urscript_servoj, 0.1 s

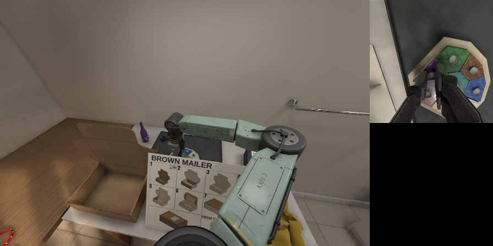R joints 45 100 -96 117 -83 81 -7, 652 96 795, 0 0 -100, 98 -22 0, 12. Torso joints 617. Base. Camera 242 9 1360, 79 8 -61, 11 -99 0
servoj([0.7891, 1.7513, -1.6677, 2.0383, -1.4502, 1.4061, -0.1190])
rq_move(230)
set_torso([0.617])
set_base([0.000, 0.000, 0.0000])

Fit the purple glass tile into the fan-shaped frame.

servoj([0.7895, 1.7448, -1.6780, 2.0295, -1.4593, 1.4011, -0.1279])
rq_move(235)
set_base([0.000, 0.000, -0.0001])
